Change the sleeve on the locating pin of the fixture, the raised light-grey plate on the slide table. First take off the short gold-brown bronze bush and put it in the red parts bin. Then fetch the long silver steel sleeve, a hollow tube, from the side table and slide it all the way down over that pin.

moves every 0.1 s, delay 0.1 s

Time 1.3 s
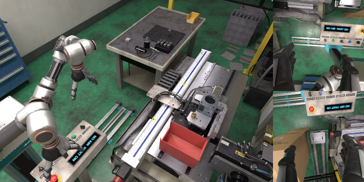C547 R427682326499600499555502583126t500425645i523574647m500574647r477574647e353664312 L429692426501600500444501417126t500576645i523426647m500426647r477426647e394668496

hold
R500497500e500497500 L500497500
R500490500e500490500 L500490500e500490500
R500482500e500483500 L500483500e500483500
R500478500e501480502 L500478500e500479500
R500478500e501480503 L500477500e500478499
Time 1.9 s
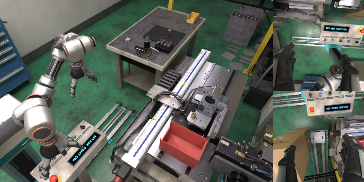C547 R427676326499600499555502583126t500425645i523574647m500574647r477574647e353659312 L429686426501600500444501417126t500576645i523426647m500426647r477426647e394663495

R500482500e499480498 L500481500e500481501
R500489500e499485495 L500489500e501487501
hold
hold
hold
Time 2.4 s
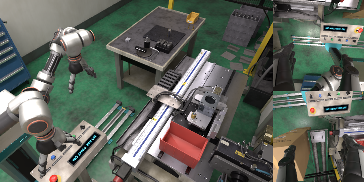C547 R427670326499600499555502583126t500425645i523574647m500574647r477574647e353651311 L429679426501600500444501417126t500576645i523426647m500426647r477426647e394655496

hold
hold
B500502499
B500508495
B500517489
R502500502 B500526483
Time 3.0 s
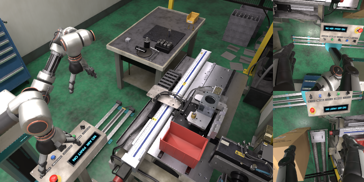C547 R427669326499600499556501583126t500425645i523574647m500574647r477574647e354651314 L430679426501600501443501418126t500576645i523426647m500426647r477426647e398655497

B499535477
B498543472
B497550468
B495555464
B494560461
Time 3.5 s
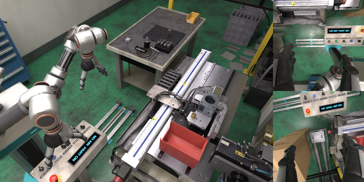C547 R433669334499600499564501577126t500425645i523574647m500574647r477574647e359651330 L446679432501600500435501424126t500576645i523426647m500426647r477426647e423655507

B492563459
B488565457
B486566457
B485565458
B483561459
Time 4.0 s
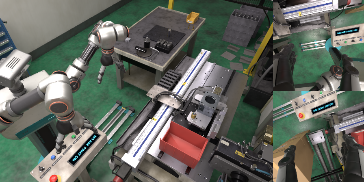C547 R439669345498600500575501566126t500425645i523574647m500574647r477574647e364651350 L467679441501600500425501434126t500576645i523426647m500426647r477426647e451655517

B482557461
B482552464
B482546467
B484539472
B486532477
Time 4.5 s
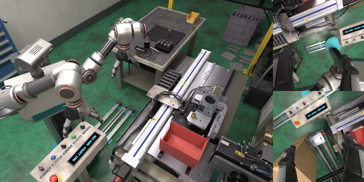C547 R443669359498600500584502555126t500425645i523574647m500574647r477574647e369651375 L484679449501600500416501446126t500576645i523426647m500426647r477426647e480655527

B489524483
B493515489
B496507495
hold
hold
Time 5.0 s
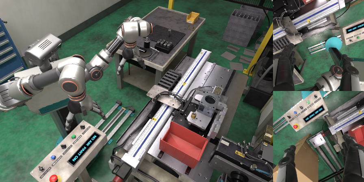C547 R444669365498600500587502550126t500425645i523574647m500574647r477574647e372651385 L490679453501600500413501451126t500576645i523426647m500426647r477426647e491655530

hold
hold
hold
hold
hold
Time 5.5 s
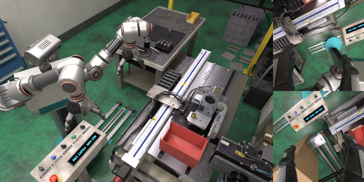C547 R444669365498600500587502550126t500425645i523574647m500574647r477574647e372651385 L490679452501600500413501451126t500576645i523426647m500426647r477426647e491655530

hold
L508505498500495500500t500496500i500504500m500504500r500504500e496497502
L518510496499488500500t500490500i500510500m500510500r500510500e491494504
L530515493498481499500t500488500i500512500m500512500r500512500e488490503
L540520490497475498500t500490500i500511500m500511500r500511500e494493499
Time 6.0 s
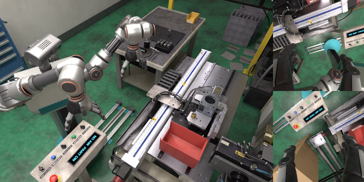C547 R444669364498600500587502550126t500425645i523574647m500574647r477574647e372651385 L496682451501600499420500440119t500569645i523433647m500433647r477433647e489654531

L544523489497472498500t500492500i500511500m500511500r500511500e503499495
L546525489497472498500t500493500i500511500m500511500r500511500e507502493
L546526488496471498500t500494500i500511500m500511500r500511500
L546525488496471498500t500494500i500511500m500511500r500511500
L546525489497471498500t500493499i500511500m500511500r500511500e514506486
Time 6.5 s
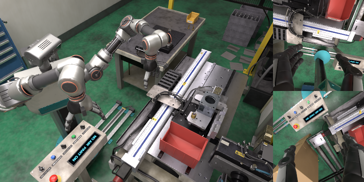C547 R444669364498600500587502550126t500425645i523574647m500574647r477574647e372651385 L525697444505600495467497406088t500557646i523451647m500451647r477451647e491653526

L545525488497471498500t500492499i500511500m500511500r500511500
L545525487496471498500t500491500i500512500m500512500r500512500
L546525487497471498500t500490500i500512500m500512500r500512500
L546525488497471498500t500489500i500505500m500505500r500505500
L546525488497470497500t500490500i500505500m500505500r500505500
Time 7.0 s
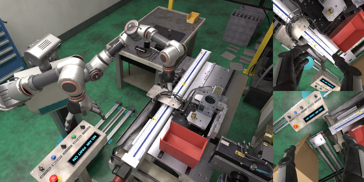C547 R444669365498600500587502550126t500425645i523574647m500574647r477574647e371651384 L549709438509599494516493402063t500547645i523466647m500466647r477466647e497655517

L546524488497470497500t500490500
L546524488496471497500i500501500m500501500r500501500
L543523489496471498500t500492499i500506499m500506499r500506499
L539521491497472498500t500498500i500501500m500501500r500501500
L533520492497474498500t500498500i500501500m500501500r500501500
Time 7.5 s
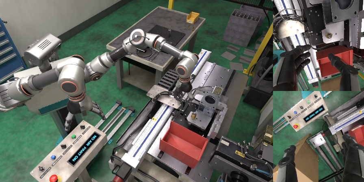C547 R444669364498600500587502550126t500425645i523574647m500574647r477574647e371651384 L577723434515599496570487430046t500535645i523471647m500471647r477471647e506660496

L528520494497479498500t500487497i500505499m500505499r500505499
L527525496498488498500t500497500i500499500m500499500r500499500
L526529498
L520524500500499499500t500503501
L511516501
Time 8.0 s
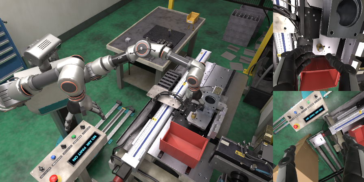C547 R444669364498600500587502550126t500425645i523574647m500574647r477574647e371651384 L590735433517598498583484446042t500531645i523471647m500471647r477471647e511668487

L504508501
L500503500
hold
hold
hold
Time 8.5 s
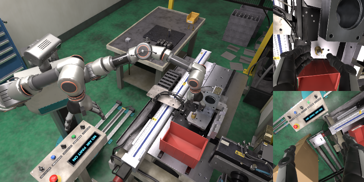C547 R444669364498600500587502550126t500425645i523574647m500574647r477574647e371651384 L592738433518598497583483446043t500531645i523470647m500470647r477470647e513671486

hold
L500506496
L501513492
L501518490
L501520490
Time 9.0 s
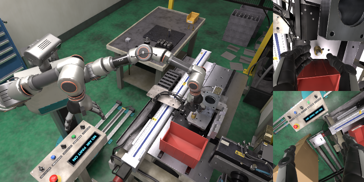C547 R444669365498600500587502550126t500425645i523574647m500574647r477574647e371651384 L592742431518598498583483446043t500531645i523470647m500470647r477470647e513672484

L500519494
L500516498
L500514500
L500511500
L500507500
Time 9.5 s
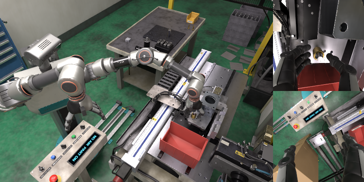C547 R444669365498600500587502550126t500425645i523574647m500574647r477574647e371651384 L592751428518598498583483446043t500531645i523470647m500470647r477470647e515676482

hold
hold
Lt500497500i500503500m500503500r500501501
L501502500500500500500t500495500i500505500m500505500r500504501
Li500505500m500505500
Lt500495500i500505500m500505500r500505500
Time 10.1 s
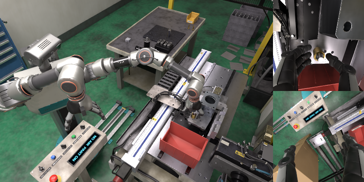C547 R444669365498600500587501550126t500425645i523574647m500574647r477574647e371651384 L592752428518598497582484446038t500529645i523473647m500473647r477473646e515677482

Lt500495500i500505500m500505500r500505500
Lt500495500i500505500m500505500r500505500
Lt500495500i500505500m500505500r500504500
Lt500495500i500505500m500500499r500504500
Lt500501500i500505500m500499500r500504501
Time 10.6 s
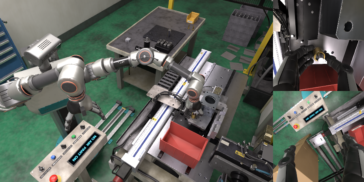C547 R444669364498600500587502550126t500425645i523574647m500574647r477574647e371651384 L592752428518598497582484446027t500523645i523480647m500478647r477480646e515677482

Lt500501500i500505500r500504501
Li500505500r500505500
Li500505500r500505500
Li500505500r500506500
Li500505500r500505500
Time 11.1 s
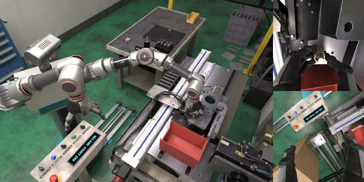C547 R444669364498600500587502550126t500425645i523574647m500574647r477574647e371651384 L592752428518598497582484446029t500524645i523488647m500477647r477487647e515677482

Li500501500r500506500
Lr500506500
Lr500506500
Lt500493498i500505498m500504499r500502498
Lt500487496i500508497m500507498r500503497
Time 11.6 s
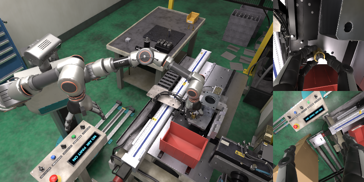C547 R444669364498600500587502550126t500425645i523574647m500574647r477574647e371651384 L592752428518598497582483446028t500523645i523488647m500477647r477495647e515677482

Lt500483494i500510496m500509497r500504496
Lt500490497i500507498m500507498r500501499
Li500507498r500501500
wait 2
L500496500500501500500
L500491500
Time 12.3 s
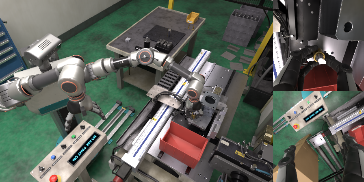C547 R444669364498600500587502550126t500425645i523574647m500574647r477574647e371651384 L592752428518598497583484446025t500521645i523490647m500478646r477498644e515677482

L499482499
L499475499
L500469499t500489496i500508497m500508498
L500467499t500487495i500509496m500509497r500501499
L497469495t500486495i500510496m500510497r500502499
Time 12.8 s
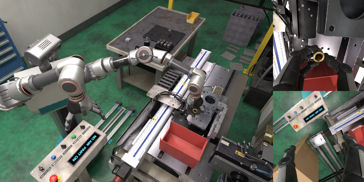C547 R444669365498600500587502550126t500425645i523574647m500574647r477574647e371651384 L592740428518598497582483445025t500520644i523490647m500478647r477498644e513672481

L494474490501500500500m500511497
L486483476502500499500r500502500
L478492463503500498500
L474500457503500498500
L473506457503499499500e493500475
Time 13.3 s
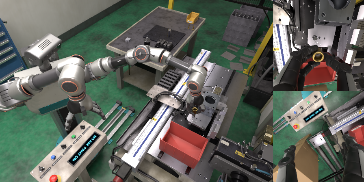C547 R444669365498600500587502550126t500425645i523574647m500574647r477574647e372651385 L585730416520598500582483445024t500519644i523490647m500477647r477500644e508666471

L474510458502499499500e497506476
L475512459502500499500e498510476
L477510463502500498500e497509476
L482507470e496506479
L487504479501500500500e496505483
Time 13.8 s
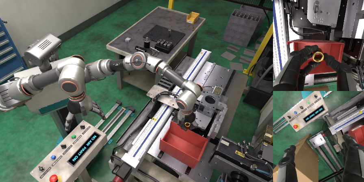C547 R444669364498600500587502550126t500425645i523574647m500574647r477574647e372651385 L572735395523597505582483445024t500519644i523490647m500477647r477500644e507670460

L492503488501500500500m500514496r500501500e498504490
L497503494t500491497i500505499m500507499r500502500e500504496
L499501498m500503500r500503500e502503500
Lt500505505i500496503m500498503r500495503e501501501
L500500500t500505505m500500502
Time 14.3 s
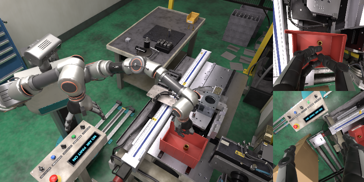C547 R444669364498600500587502550126t500425645i523574647m500574647r477574647e372651385 L568736389523597506582484445000t500505640i523501643m500489644r477502644e506672455

Lm500501502
Lt500499502m500504501
L500498500t500503501i500491501m500499500r500491500
L500489501t500509500i500486500m500493500r500486500
L501478504501501499500t500515500i500482500m500487500r500482500
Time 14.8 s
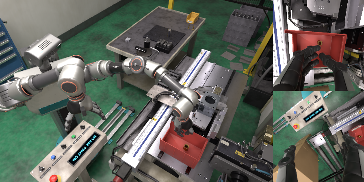C547 R444669364498600500587502550126t500425645i523574647m500574647r477574647e372651385 L568736389523597506582484445003t500511645i523493646m500490647r477493646e505671455

L505474516503507497500t500518500i500481500m500483500r500481500
L510474530505513494500t500517500i500483500m500484500r500483500e503484528
L515477542508518492500e505485541
L518481548509520491500i500494500e504485545
L517483545509519492500
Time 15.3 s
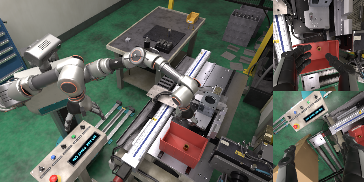C547 R444669364498600500587501550126t500425645i523574647m500574647r477574647e372651385 L573723400533594508569482429042t500530645i523471646m500471647r477471646e506665467

L513485538508517493500t500502500
L509489527506512495500
L506493517504507497500
L503497508502503498500
L501500502
